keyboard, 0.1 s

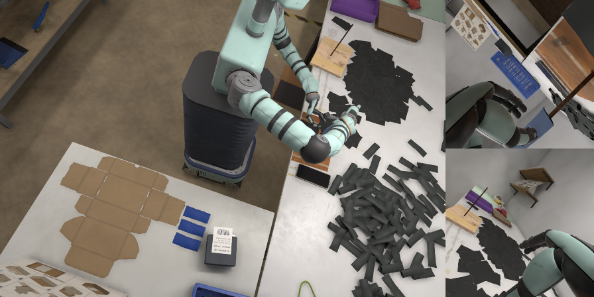R 645 1011 652, 21 90 38, 68 -42 60, 81, tips 13 -10 103, 18 88 105, 3 89 106. L 577 1115 659, 66 14 -74, 75 -3 66, 27, tips 13 -20 104, 18 -59 106, 4 -59 105. Base. Camera 1992, 9 91 41, 100 -10 0

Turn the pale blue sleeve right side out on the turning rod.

L> d2 r8 s4 middle 0 -1 0
